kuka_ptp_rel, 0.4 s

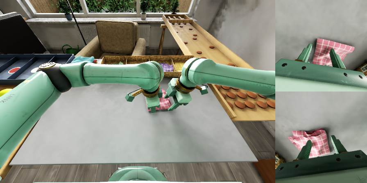R joints 96 50 -86 123 112 -95 6, 458 -157 810, 3 18 -98, -99 -10 -5, 61. L joints 96 8 -88 103 107 -101 43, 446 -70 811, 7 -17 -98, 99 12 5, 57. Torso joints 182. Base. Head 0 52. Camera 216 0 1206, 62 0 -78, 0 -100 0

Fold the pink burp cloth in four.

R: PTP_REL {A1 -3.00, A2 -0.65, A3 -0.63, A4 -1.05, A5 -3.96, A6 1.89, A7 -1.13}
L: PTP_REL {A1 -3.33, A2 0.34, A3 -0.56, A4 -0.74, A5 -3.66, A6 0.76, A7 -1.42}
